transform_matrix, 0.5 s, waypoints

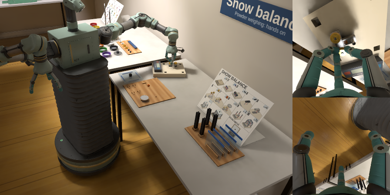R 339 -328 304, 0 0 -100, 0 100 0, 142, tips 0 -82 147, 71 41 147, -71 41 147. L 222 722 69, 0 0 -100, 87 -50 0, 14, tips 0 18 146, 11 -7 145, 1 -14 139. Base. Camera 1520 -662 1029, -62 54 -58, 64 77 2
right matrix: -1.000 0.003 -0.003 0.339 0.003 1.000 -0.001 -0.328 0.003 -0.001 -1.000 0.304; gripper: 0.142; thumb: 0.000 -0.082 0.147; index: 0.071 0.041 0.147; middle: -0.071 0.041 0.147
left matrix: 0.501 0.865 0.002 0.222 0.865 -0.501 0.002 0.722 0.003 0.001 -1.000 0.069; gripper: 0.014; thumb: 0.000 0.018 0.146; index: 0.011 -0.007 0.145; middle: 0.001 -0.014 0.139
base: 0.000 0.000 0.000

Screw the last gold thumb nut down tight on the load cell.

right matrix: -1.000 0.003 -0.002 0.339 0.003 1.000 0.000 -0.328 0.002 0.000 -1.000 0.305
left matrix: 0.839 0.544 -0.007 0.222 0.544 -0.839 -0.004 0.719 -0.008 0.000 -1.000 0.065; gripper: 0.000; thumb: 0.000 -0.003 0.136; index: -0.008 0.007 0.131; middle: 0.006 0.004 0.132
